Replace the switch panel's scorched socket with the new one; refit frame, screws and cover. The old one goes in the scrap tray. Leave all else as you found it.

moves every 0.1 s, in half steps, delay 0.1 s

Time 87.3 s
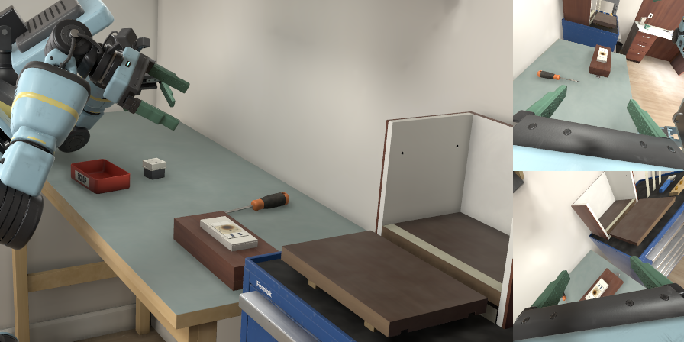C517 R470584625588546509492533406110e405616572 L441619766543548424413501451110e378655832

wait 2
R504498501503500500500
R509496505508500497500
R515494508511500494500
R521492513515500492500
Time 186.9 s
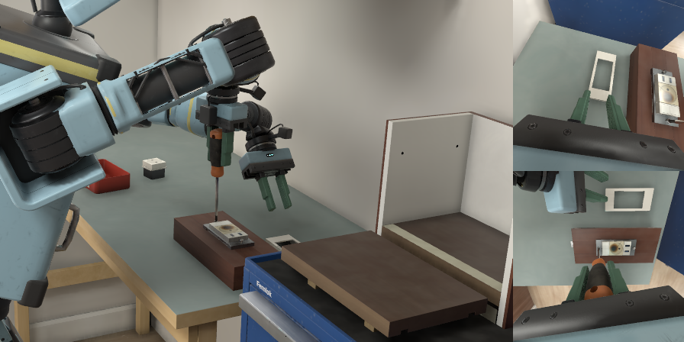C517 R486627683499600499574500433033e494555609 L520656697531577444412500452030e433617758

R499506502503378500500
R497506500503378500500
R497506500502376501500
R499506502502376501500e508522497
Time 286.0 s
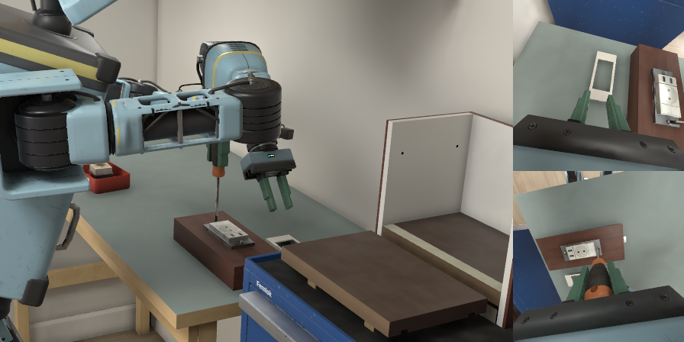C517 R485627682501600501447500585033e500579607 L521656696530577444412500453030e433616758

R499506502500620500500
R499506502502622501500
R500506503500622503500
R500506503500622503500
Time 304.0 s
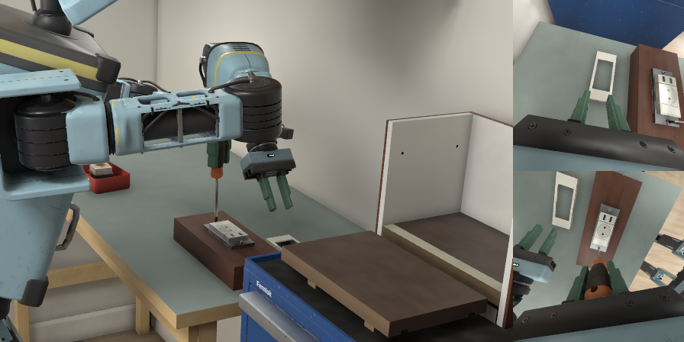C517 R485628682500600501442501418033e500578606 L521656696531577444412500452030e433616758

hold
R501508498500496500500
R501502498500470500500
R502496501499440502500
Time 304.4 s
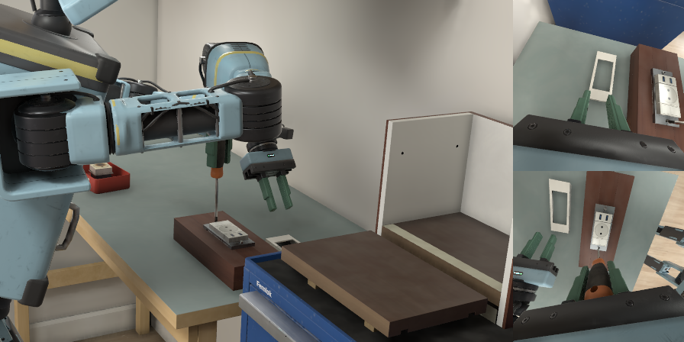C517 R485628682500600501437501422033e500578606 L521656696531577444412500452030e433616758

R502494501497412500500
R500494503498394499500
R499498502501388498500
R499500502500386500500
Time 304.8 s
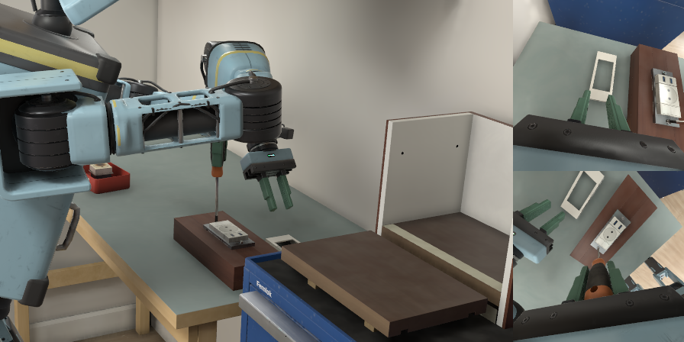C517 R486627682499600500494500400033e500579607 L521656696531577444412500453030e433616758

R500500503500386500500
R500500503500386500500
R499500502500384500500
R496500502500382500500
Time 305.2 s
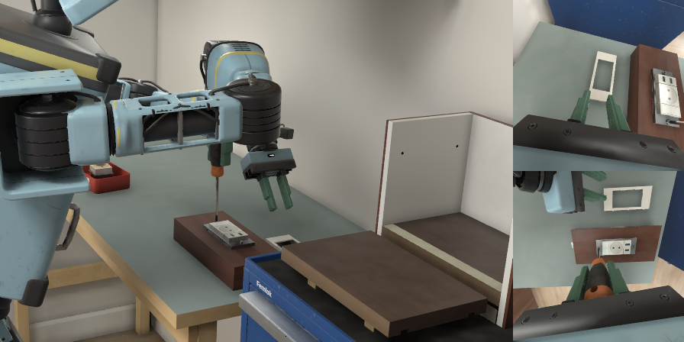C517 R486627682500600500571500430033e500580607 L521656696531577444412500452030e433616758

R496500502500382500500
R497500500500380500500
R498500499500380500500
R498500499500380500500
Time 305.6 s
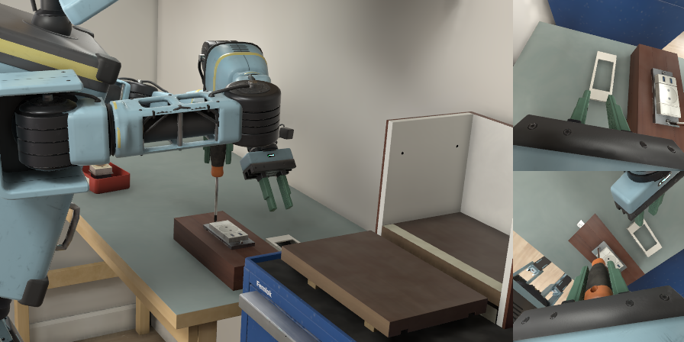C517 R485627683500600500599500511033e500581608 L521656696531577444412500452030e433616758

R498500499498380499500
R500500497498380499500
R500500497500380500500
R500500497499382502500
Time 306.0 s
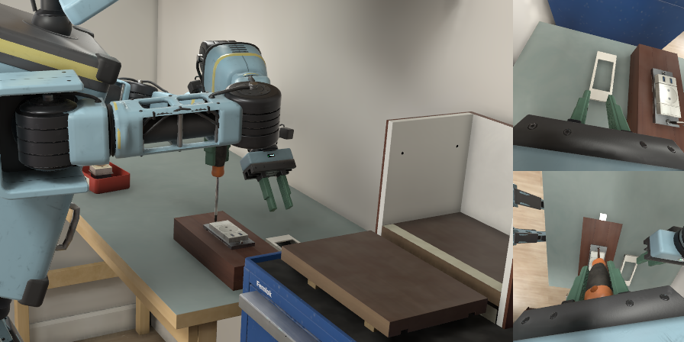C517 R485627682501600500553500585033e500582608 L521656696531577444412500452030e433616758

R500500497499382502500
R498500499500384500500
R501500498500386500500
R501500498500386500500
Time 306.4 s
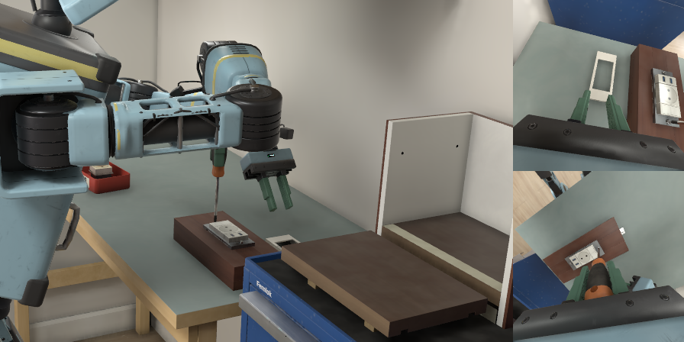C517 R485627682501600500468500595033e500582607 L521656696531577444412500452030e433616758

R501504498500394500500
R501510498500410500500
R501514498500438500500
R502514501500470500500
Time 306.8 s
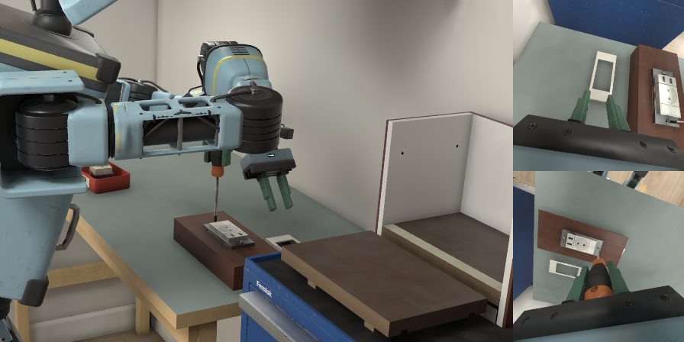C517 R485627682500600501411500546033e501583606 L521656696531577444412500452030e433616758

hold
hold
hold
R500514500500532500500
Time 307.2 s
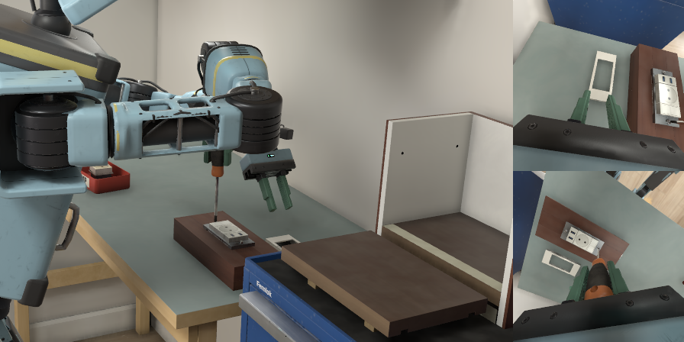C517 R485627682500600501406500533033e500583606 L521656696531577444412500452030e433616758

R500514500500568500500
R499514502500594500500e498498499
R499514502500608500500
R500514503500614500500
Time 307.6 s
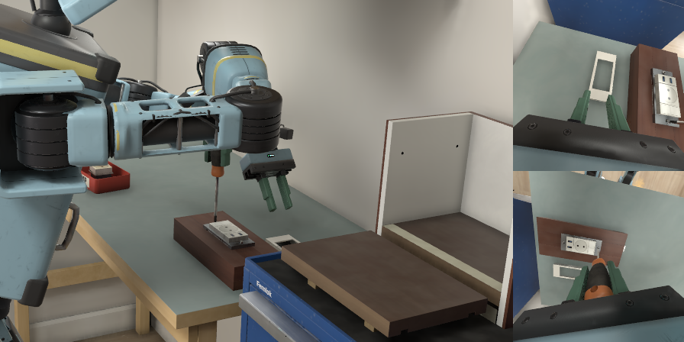C517 R485627682501600501427500569033e500583607 L521656696531577444412500452030e433616758

R502514501500616500500
R502514501500616500500
R502514501500618500500
R500514500500618500500
